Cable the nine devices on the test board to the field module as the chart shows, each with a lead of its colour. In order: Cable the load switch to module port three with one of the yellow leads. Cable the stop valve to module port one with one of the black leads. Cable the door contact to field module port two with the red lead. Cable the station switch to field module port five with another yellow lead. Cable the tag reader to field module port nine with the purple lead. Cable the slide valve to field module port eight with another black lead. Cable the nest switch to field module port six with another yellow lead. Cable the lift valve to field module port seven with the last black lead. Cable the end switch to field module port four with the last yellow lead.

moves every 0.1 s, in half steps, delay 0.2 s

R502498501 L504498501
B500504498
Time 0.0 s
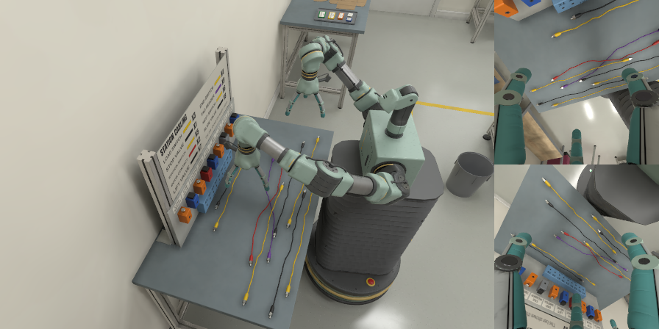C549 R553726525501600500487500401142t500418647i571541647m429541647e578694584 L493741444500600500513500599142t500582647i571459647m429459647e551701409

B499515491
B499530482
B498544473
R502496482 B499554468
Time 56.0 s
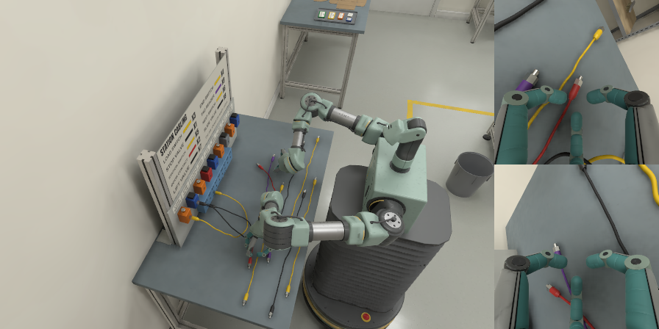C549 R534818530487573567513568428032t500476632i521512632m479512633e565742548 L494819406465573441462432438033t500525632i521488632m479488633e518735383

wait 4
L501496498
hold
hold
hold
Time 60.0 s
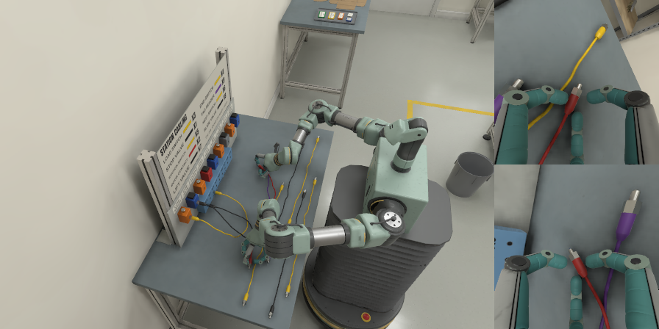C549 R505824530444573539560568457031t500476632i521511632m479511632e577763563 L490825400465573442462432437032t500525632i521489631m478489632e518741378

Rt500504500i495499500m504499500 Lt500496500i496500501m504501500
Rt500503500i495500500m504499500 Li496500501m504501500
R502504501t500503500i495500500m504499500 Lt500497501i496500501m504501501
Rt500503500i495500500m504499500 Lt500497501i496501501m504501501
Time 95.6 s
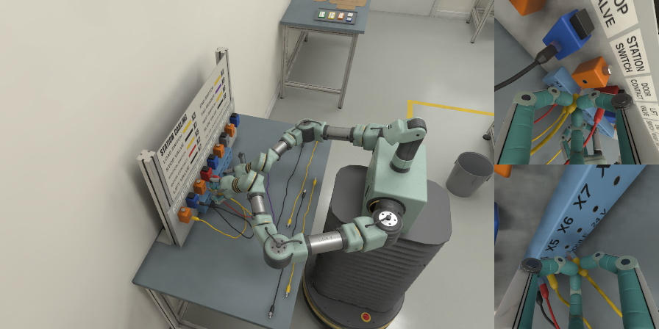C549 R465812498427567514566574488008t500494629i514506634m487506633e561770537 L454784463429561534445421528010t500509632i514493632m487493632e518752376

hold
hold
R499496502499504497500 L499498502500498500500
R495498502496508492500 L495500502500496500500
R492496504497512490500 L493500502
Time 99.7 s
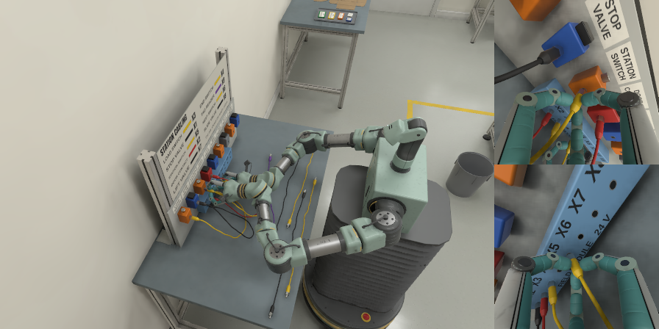C549 R462815499411534529532594489014t500483633i512507634m488506634e563784532 L450786464411534529468406511014t500516633i513493633m488493633e519766378

R501502503m518489484 Lt500484489i482511483m519511483
Rm517490485 L499502502m518511484
R499506504i483490485 L497504503i483510485m518510485
R494506504 L492504506i483510486m517510486
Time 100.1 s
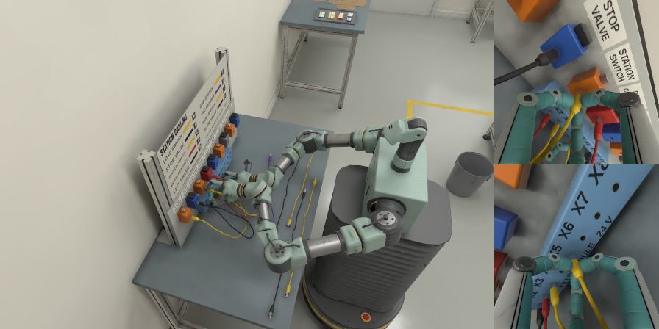C549 R461814499410533529532594489011t500485632i511506631m489506631e563784532 L449785464410534529468406511011t500515632i511494631m489494631e519766378

R489506507 L487504506
R487508508 L485504507
R482508509 L480506508
R482508509i484489487m516490487 L480506508
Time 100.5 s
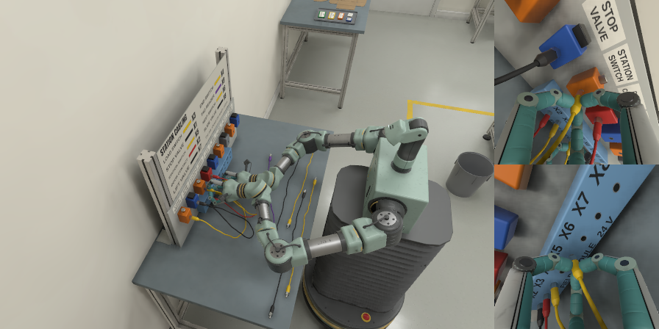C549 R461813499410533529531594489010t500485632i511506631m489506631e562783532 L449785464410533529468406511010t500515632i511494631m489494631e519766379

R484508509
hold
hold
R496508505 L495506502i484511487
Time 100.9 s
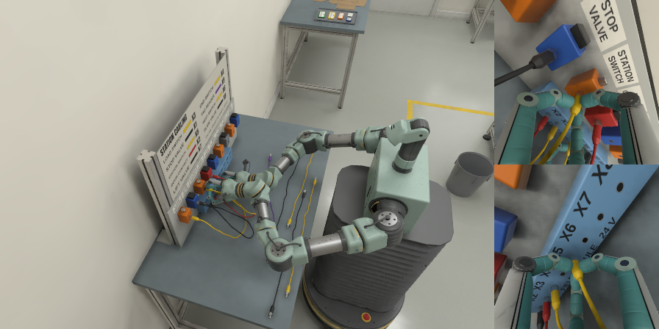C549 R460813500410533529531594489010t500485631i511506631m489506631e562783531 L447785465410533529468406511010t500514631i511494630m489494631e518766380

R501508504 L499506502
R503508503 L502506501
Rt500512493i488491491m512491491 L504504501t500488493i488509491m513508491
R503508503t500504497i495497497m505497497 Lt500496497i495503497m505503497
Rt500499500i500501500m500501500 Lt500501500i500499500m500499500
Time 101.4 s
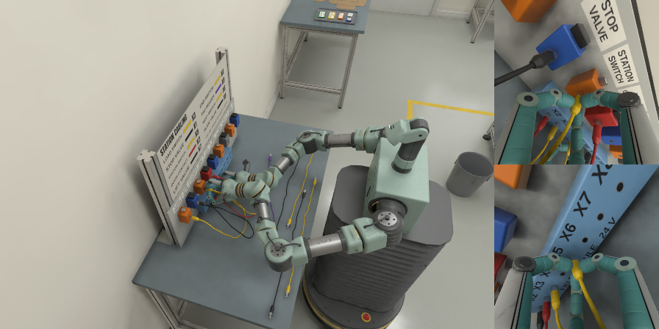C549 R460813500410533529531594489010t500485632i511506631m489506631e562783531 L448785465410533529469406511010t500515631i511494631m489494631e518766379

Rt500498500i501501500m499502500 L501504503t500502499i501499500m499499500
Rt500497500i502502500m498502500 Lt500503500i502498500m498498500
Rt500498500
Lt500501500
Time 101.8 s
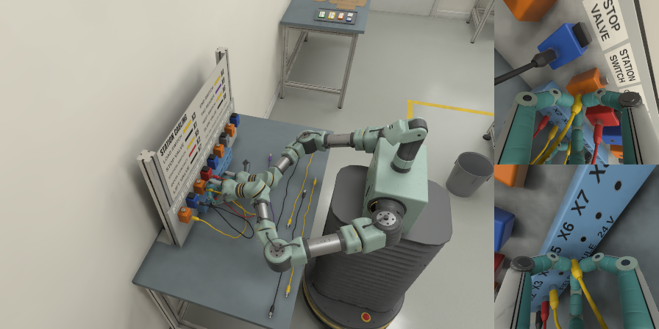C549 R460814500411534529532594489014t500483632i512506631m488506632e562784532 L448786465411534529468406511014t500517632i512494631m488494631e518766379

hold
Rt500501499
R506498500 L506496500
R511496500498500499500t500502499 L509496499
R523488495495500490500 L519492494
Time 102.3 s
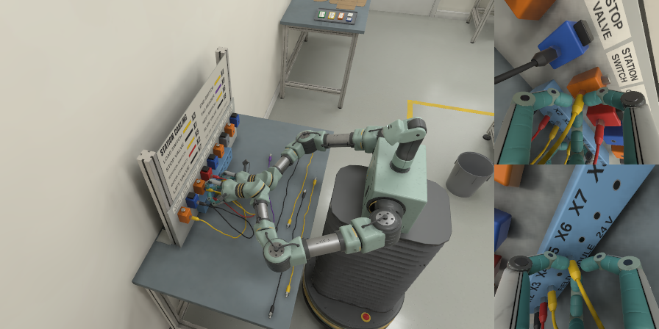C549 R460815500411534529532594489018t500480632i514508631m487507631e562784532 L448786465411534529467406511018t500519632i514492631m486493631e518766379

R538476490492500480500 L529486491
R557450484490500469500 L546480484t500499500i501499500m499499500
R572428481488500462500t500501500i501501500m498501500 L560474479i502499501m498499501
R581410482487500459500t500500501i502501501e491438526 L570470476t500500501m498498501
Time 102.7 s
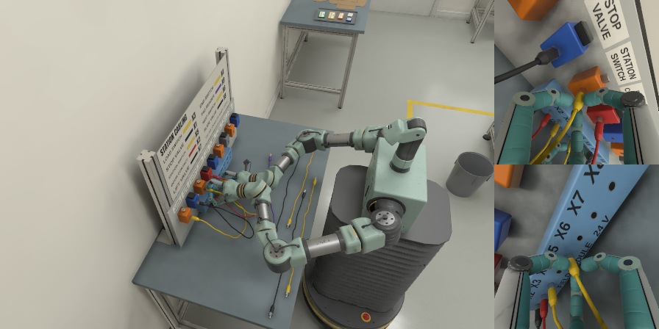C549 R463813499413540528538591487017t500482631i514508631m486508632e563782534 L450785464411534529468406511018t500519631i514492631m486493631e519766377

R583404481486502457500m498502501 L574470475498500499500i502499501
R581400480486504457500t500499501i502501501 L574472475495500490500
R581400480485508459500m499501501 L573476473491500478500
R579400479486516461500 L572484470489500464500
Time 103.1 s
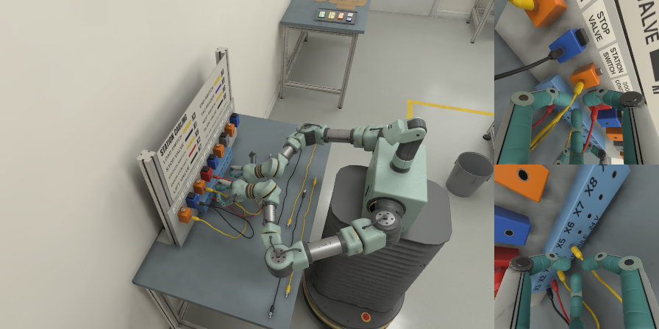C549 R474803497422558525555582481019t500482632i515509632m485509632e562775538 L460782461411534529468406511020t500519632i515491632m484491632e520766373

R579402479487522466500 L571492466486498457500m499500500
R582402478487530470500 L571504461485498452500
R584400479489536477500 L570510459485494452500
R586400479493542483500 L565516455487488453500
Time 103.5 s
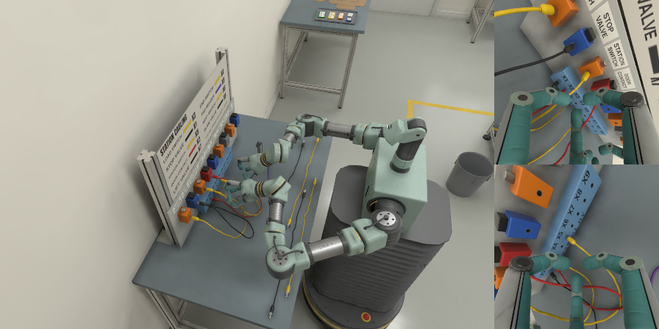C549 R487788493439575525569566471021t500481632i516509632m484509632e559760538 L471780456417549527454413516021t500519632i516491632m484491632e520760370

R588404485496544488500 L562522456488480457500
R594414493496546492500 L558526457490470462500
R600432506498546495500t500496500i504502500m496502500 L557530459493460472500t500504500i504498500m496498500
R601466527499548497500t500495500i504503500m495503500 L556530461496454482500t500505500i504497500m496497500
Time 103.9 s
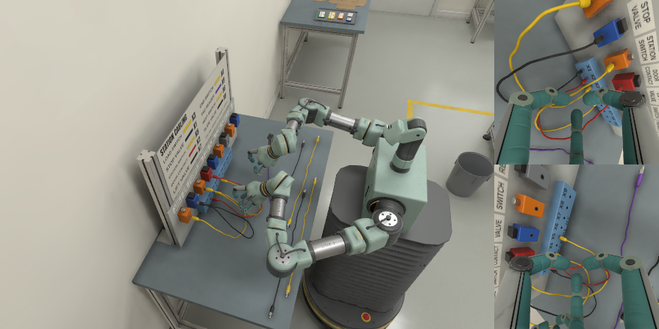C549 R502772490454582533567557452021t500481632i516509632m484509632e559729534 L483784448433572517430431518022t500519632i516491632m483491632e520750368

R594504546501548498500 L556532461498452489500
R580540560503548499500 L557532459498450493500
R565564568504546499500 L558534457498450493500
R551578571508544501500i501500500 L556534456498448495500i501500500
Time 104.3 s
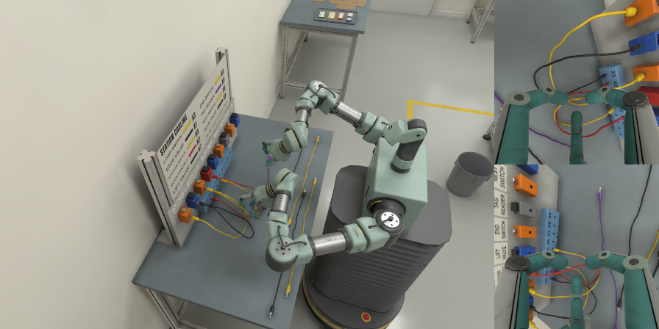C549 R518767494464583543554556437031t500476632i520512632m480512633e566713535 L492790440439579500421439501031t500524632i520488632m480488632e519742371

R539584575509544503500e497526520 L555534454498448495500
R523582580511542504500e493538521 L554532455498448499500
R508578586513542507500e490546522 L557532454497448501500
R488574589513542507500e486556516 L556536456497450503500
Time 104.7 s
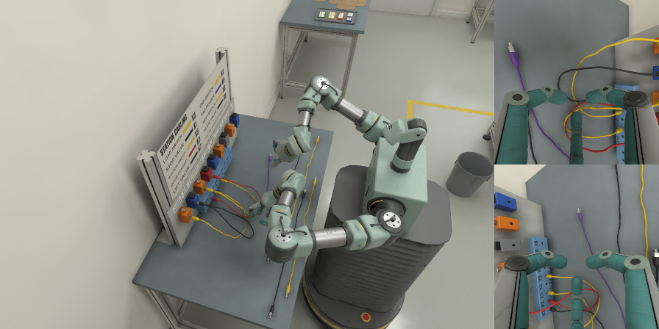C549 R526778505474581552538558428032t500476632i521512633m479512633e567713537 L500795433443581485421441482032t500524632i521488632m479488632e519736375

R472574590514540507500 L552538455495450502500
R464578585513536507500 L544544454494450504500
R463584580511528504500 L538548454494450504500
R471594575506518502500 L527556454495450507500
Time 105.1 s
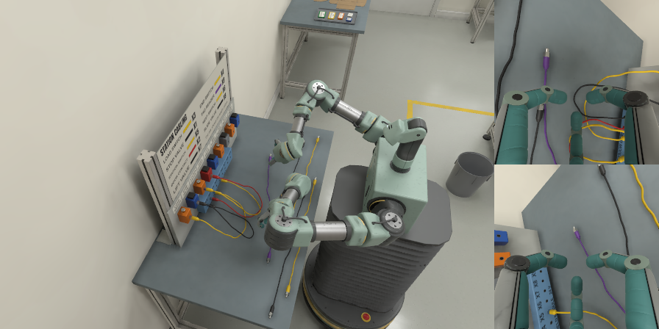C549 R525790519485577563519564426032t500476632i521512633m479512633e565721540 L509801425448580469430440461032t500524632i521488632m479488632e519729382

R479598571 L518560455495450509500
R488594564 L507560462493450508500
R494582553501500503500 L501554468493452508500e491538526
R499562538 L495542479494458506500
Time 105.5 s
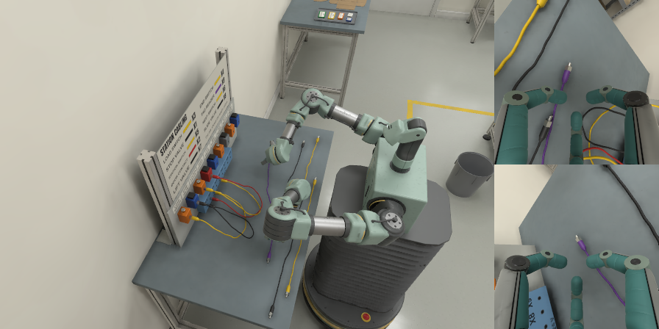C549 R520805531493574567509568427032t500476632i521512633m479512633e563734543 L513810417457577453445436446032t500524632i521488632m479488632e519729388

R500544523 L495530485496466505500
R500522511 L496516492499478504500
R501508504 L499506496499488502500
hold
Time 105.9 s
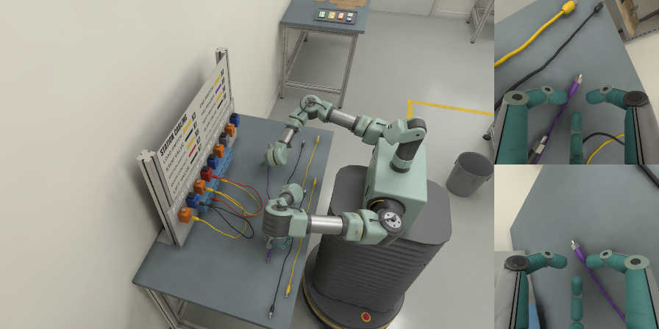C549 R519818539493573568508568427032t500476632i521512633m479512633e564746548 L513818412468573440464432436032t500524632i521488632m479488632e517734393

hold
hold
hold
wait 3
R501498496 L501496498
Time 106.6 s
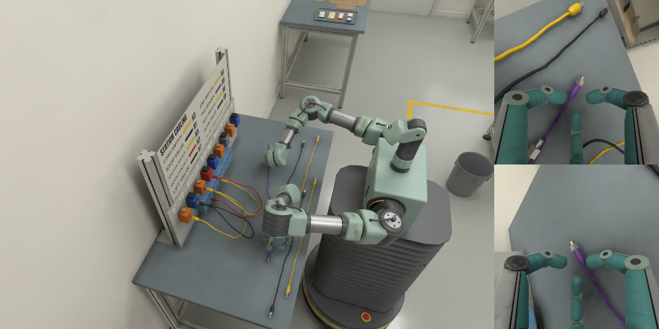C549 R518819540492573568508568427032t500476632i521512633m479512633e564746548 L513819412469573439466432435032t500524632i521488632m479488632e517735393

hold
hold
L503498499
L503498499
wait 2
R502502513e507516511 L496504488
R500508523e509528516 L487510476500502500500
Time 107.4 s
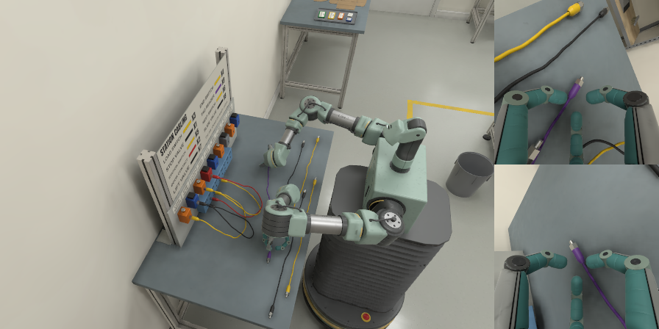C549 R518819539492573568508568427032t500476632i521512633m479512633e564746548 L513819412469573439466432435032t500524632i521488632m479488632e517734393

R501520534 L482522468500504500500
R499528534 L482530468
R502530524 L490532475
R502524513500500500500 L495526485
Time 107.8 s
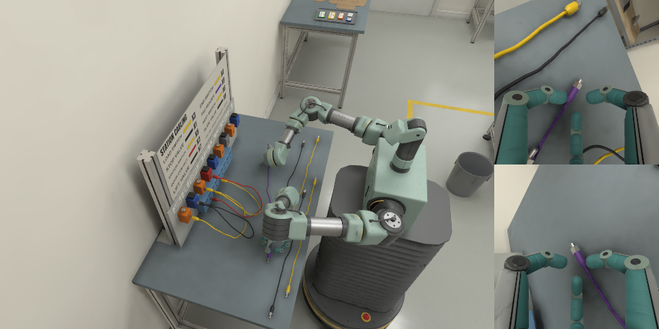C549 R518820542492573568508568427032t500476632i521512633m479512633e566749550 L511820409469573439466432435032t500524632i521488632m479488632e517736390

R502514505 L500516494
hold
Li500499501
Rt500505500i496499501m504499501 Lt500495500i496501501m504501501
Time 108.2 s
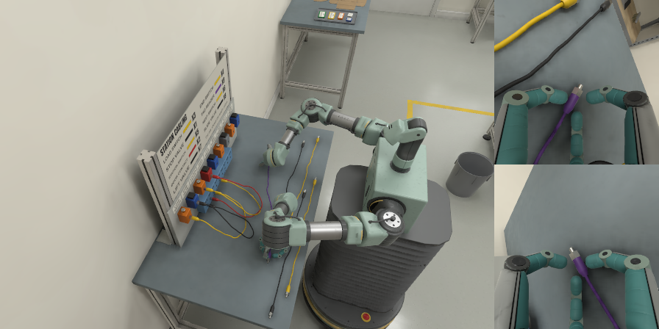C549 R518824545492573568508568427031t500476632i521511632m479511632e567752552 L510825406468573440465432436031t500524632i521489632m480489632e517740386

hold
Rm504499501 Lt500495500
Rt500504500i495500500m505499500 Lt500496500i495500500m505501500
R505504504i495500500m505499500 Lt500497500i495500500m505501500
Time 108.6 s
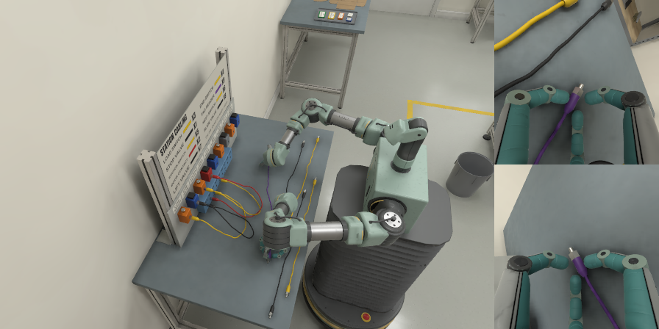C549 R518824545492574567508568427025t500480632i519508632m481509632e567753552 L510825406468573440465432435025t500520632i519492632m481491632e517741386

Rt500503500i495500500m505499500 Lt500497500
Rt500504500i495500500m505500500 Lt500496500i495500501m505501501
Rt500504500i500502500m501502500 Lt500496500i500498500m500498500
Rt500504500m500502500 Lt500496500i500498500m500498500
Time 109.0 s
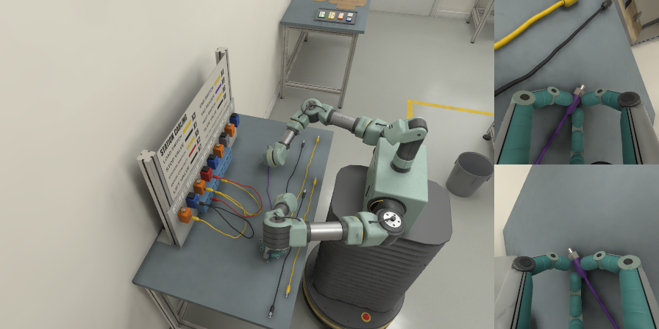C549 R518824545492574567508568427016t500484633i515506632m486506632e567753552 L510825406468573440465432435016t500516633i515494632m486494632e517741386

Rt500504500 Lt500496500
Rt500504500 Lt500496500
Rt500500499i498501500m502501500 Lt500499499i497499499m503499499
Rt500502498i495499498m505498498 Lt500498498i495501498m505502498
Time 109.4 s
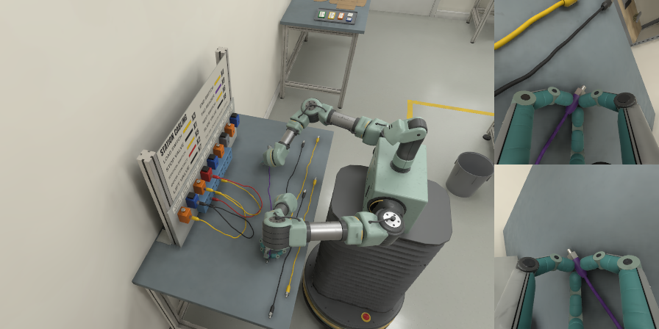C549 R518824545493573567508568427013t500488633i515506632m486506632e567753552 L509825406468573440465432435013t500512633i515494632m486494632e517741386

Rm506498497
Rt500503498i494499497 Lt500497498i494502497m506502497
Ri493499496m507499496 Li493502496m507502496
Ri492498496m507498496 Li492502496m508502496
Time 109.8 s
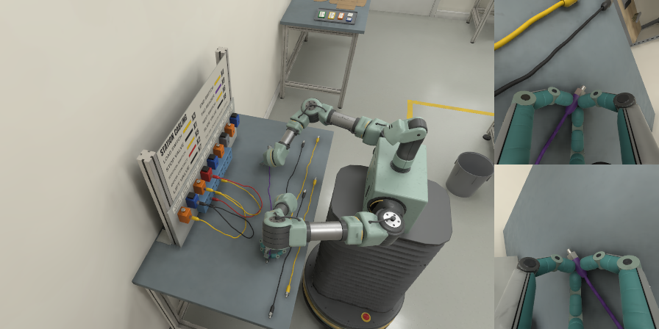C549 R518824545493573568508568427012t500489631i515506632m486506632e567753552 L510825406468573440465432436012t500511632i515494632m486494632e517741386

Rt500503498i492498495m508498495 Lt500497499i491502495m509502495
Ri491497495m509497495 Li490503494
Rt500503499i490497494m510497494 Lt500496498m510503494
R502500501 L503498499
R503490499 L504484501
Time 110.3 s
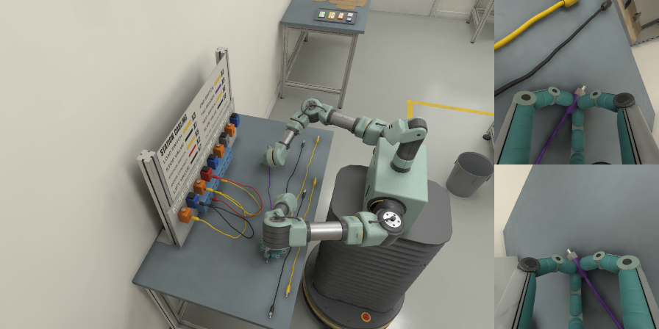C549 R518824545493573568508568427010t500491630i514506632m486505632e567753552 L510825406469573440465432436011t500510631i515494632m486494632e517741386

R503474497 L505464504500502500500
R505452493502490501500 L506434506501512503500t500498500i489504493m511503493e508452490
R506432489501482503500i489497493 L507408509503524503500e514436484
R505422487501470503500m511497493 L510394514504536506500i488504492e518430474
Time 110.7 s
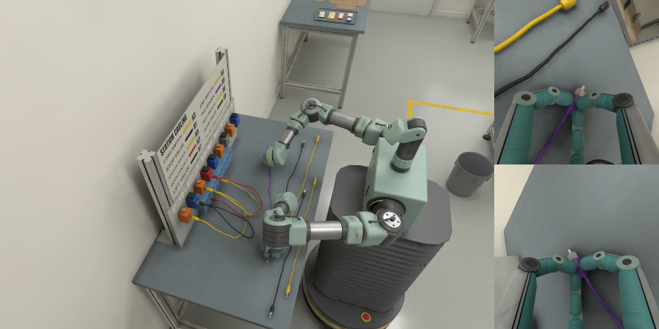C549 R518823545493573568508568427010t500491630i515506632m486506632e567752552 L510823406468573440465432436010t500508630i515494632m487494632e517739386

R501418485501464503500 L507390524504542506500t500499500e519430471
R497420484502460501500t500502500 L499396538504546506500m511503492
R494422481502460501500 L491404554504546506500i488503492
R491424478504460501500 L483418571504548506500
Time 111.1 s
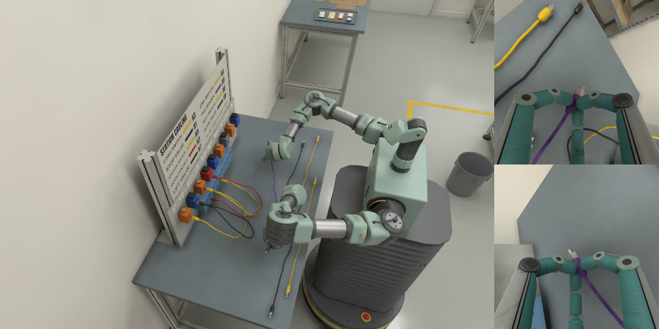C549 R518811543481573566519569430010t500491630i514506632m486506632e570745555 L510807409456574449455432442010t500508630i515494632m487494632e519728383

R488424474503460503500 L479430582506548508500
R485428471503460503500 L474446591506548506500t500500501
R480430467501460503500 L474460597506548506500m512502492
R474436459501460503500 L473470601506548506500e484546516
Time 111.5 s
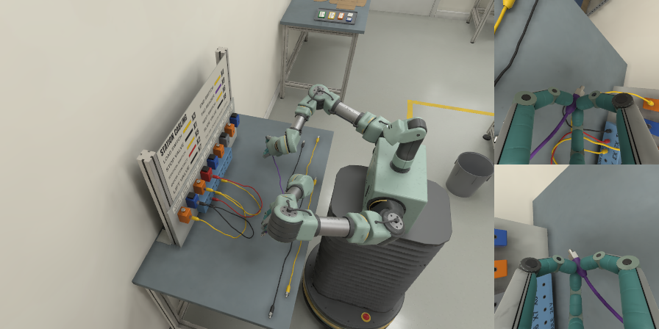C549 R515799539466572561533570437010t500491631i515506632m487506632e573739559 L507794421442573465443432453010t500508630i515494632m487494632e522721382

R467444456501460503500t500501500 L472476603506548506500
R459456454503460503500i488497492 L472476603506548506500
R449468459503460503500m511498493 L471474600506548506500
R441488469503460503500 L469474599506548508500
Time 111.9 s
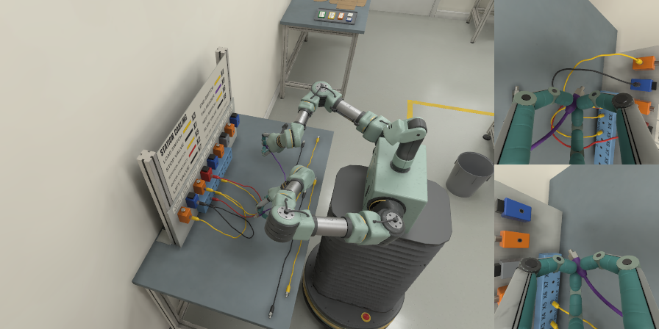C549 R510789533452571553545571446010t500491631i515506632m487506632e576737561 L502789438433572484435432468010t500509631i515494632m487494632e520725384

R438510482501460503500 L467476599507548509500t500500501
R440532496501460503500 L467476599508548507500i487502492
R445544506501458503500 L467476599508548507500
R449552512503458503500 L469474599506550506500e492580512
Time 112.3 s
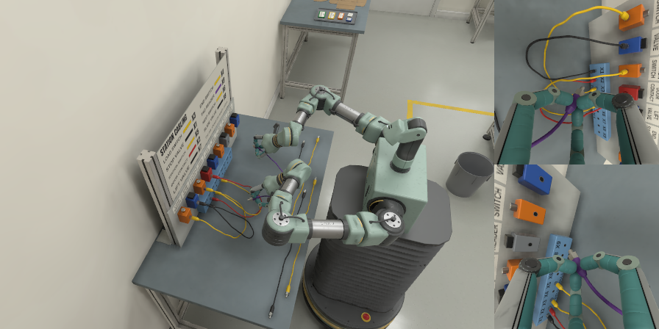C549 R501788528441569542555572458010t500491631i514506632m487506632e575741561 L496785455428570504431430484010t500509631i515494632m487494632e518734387

R452556517503458503500 L469476599506550506500
R453558519503460503500 L467474599506550506500
R453556519501460503500m512498493 L465474598508548507500i487503491
R451556519501464503500 L465474598508542507500
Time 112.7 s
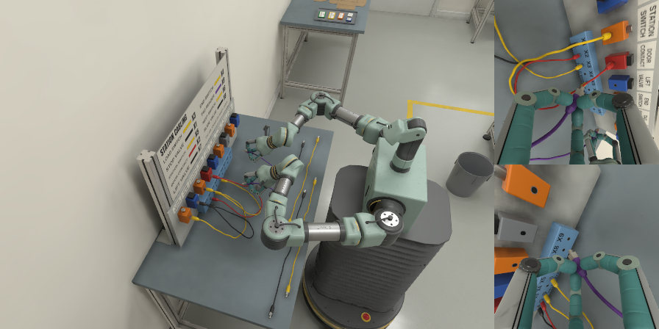C549 R491797529433569528563573473010t500491631i514506632m487506632e578753564 L490782472430567525430428500010t500509632i514493632m487494632e516745389

R451554519501470504500 L469474599506536506500
R453552517501480503500 L472476596505524504500
R459546515 L477478587
R469534510i488498492 L483482566
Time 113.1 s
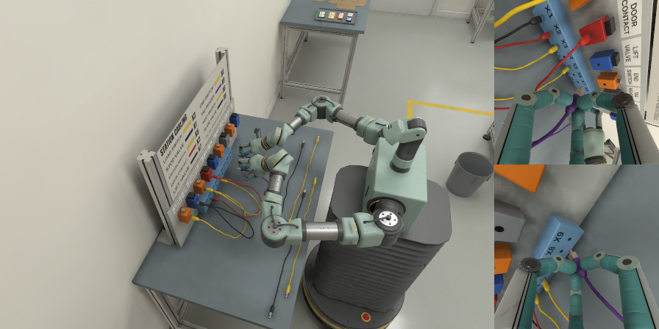C549 R483806532428568516566574486010t500491631i514506632m487506632e581760566 L485778489436564542434426513010t500509632i514493632m487494632e516752393

R481522506 L488486545
R491510501499500502500t500500501 L495492521
Lm512502492
R501498498
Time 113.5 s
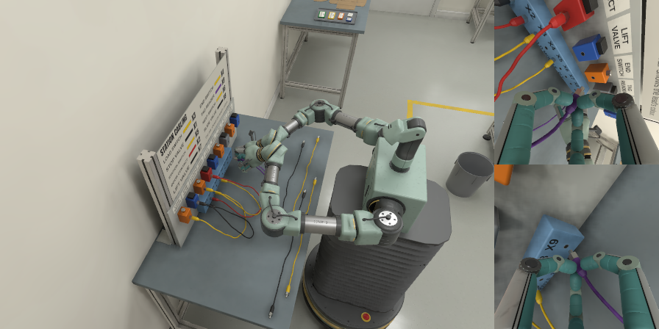C549 R478812534427567513566574488010t500491631i514507632m487506632e579764565 L481775500437564545435425515010t500509632i514493632m487494632e516752403

hold
hold
hold
hold
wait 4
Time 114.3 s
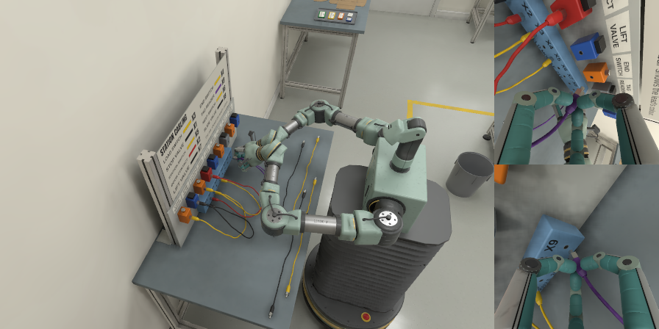C549 R477812534427567513566574487010t500491632i514507632m487506632e579765564 L481775501437563546435425515010t500509632i514493632m487494632e516752404

hold
L501496496
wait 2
R496496499502500505500m512499492
R494496500503502510500
R492496499503502510500
R494496498502502507500
R494496498
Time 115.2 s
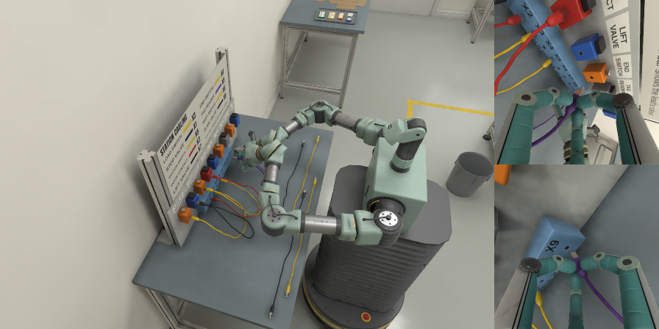C549 R476812534425565514564576488010t500491632i514507632m487506632e579766564 L481775500437563546435425515010t500509632i514493632m487494632e516752404

R496496501
R494496500i488497491
R494496500
R494496500
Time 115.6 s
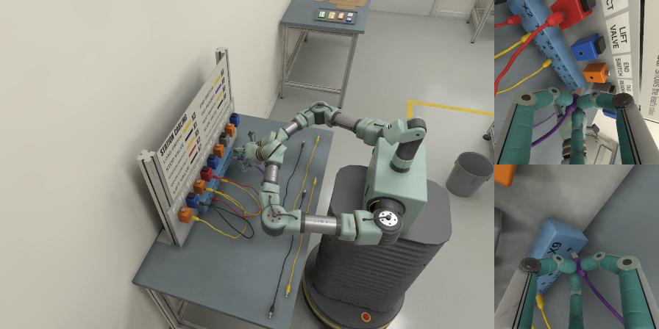C549 R475812534424563515562578488010t500491632i514507632m487506632e579767564 L481775500437563546435425515010t500509632i514493632m487494632e516752404

R493496502
hold
R496496501m512498493
Ri488496492
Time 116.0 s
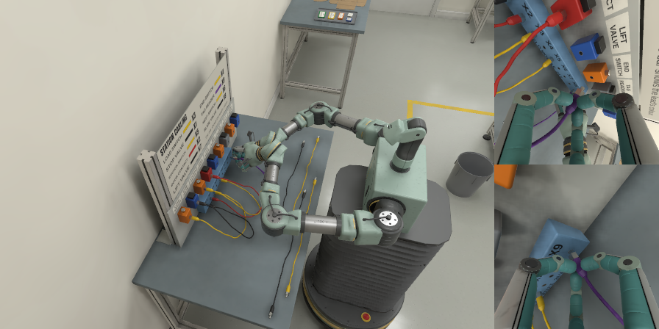C549 R474812535424563515562577488011t500491632i514507632m487507632e579766563 L481775500437563546435425515010t500509632i514493632m487494632e516752404

L503498499
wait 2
R498496499503504510500t500505497i483493487m517495488
R496494499504506518500t500509494i478490481m522492482
R496494501506510525500t500510493i477490480
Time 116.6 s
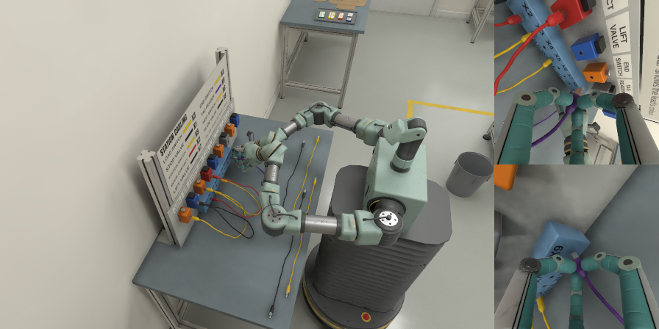C549 R474812535424563515562577488011t500491632i514508632m487507632e578766563 L481775500437563546435425515010t500509632i514493632m487494632e516752404

R496492501507510528500t500507495i482492486m517493487
R497494501507510528500t500501499i493497496m507497496
R502494501507510528500t500497501i501500500m499500500
R504496499507510528500t500495502i502501500m498501500
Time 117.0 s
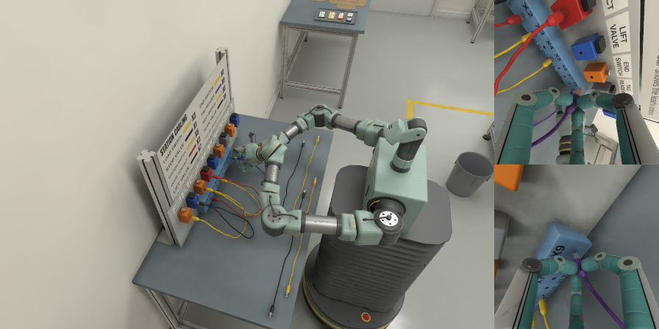C549 R473811535418553520552585488009t500493630i514508632m487507632e580773563 L481775500437563546435425515010t500509632i514493632m487494632e516752404

R507500498507512528500t500494502i503502500m497502500
R509508499505508521500t500494501i504502500m497502500
R507514498504506514500t500491500i504502500m496503500
R504518499504502508500t500493501i502501501m499502501
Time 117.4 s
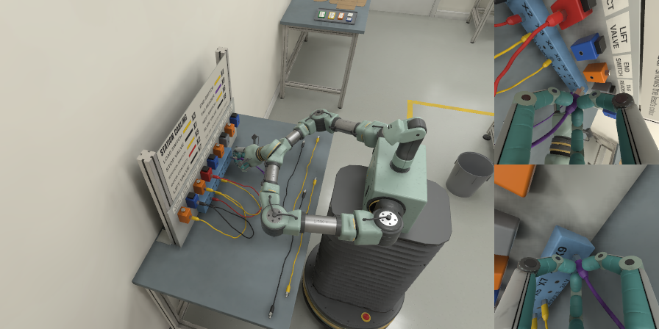C549 R473811535413541526540591488015t500489632i516509632m485508632e581778562 L481775501437563546435425515010t500509632i514493632m487494632e516752404

R502520501502502505500t500504501i497499501m504499501
R500514500t500505501m504498501
R498506499t500505500i496498500m504497500
R498502499t500499500i495497500m505497500
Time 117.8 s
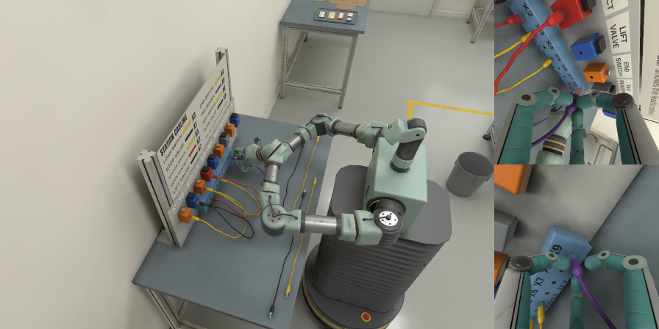C549 R474814535411535529533594489023t500482633i518510633m483510633e582783561 L481775500437563546435425515010t500509632i514493632m487494632e516752404

Rm503498500
R497502501i496497500m500500499
R497500501t500503498i497498498m504498497
Rt500510494i489494492m512493491
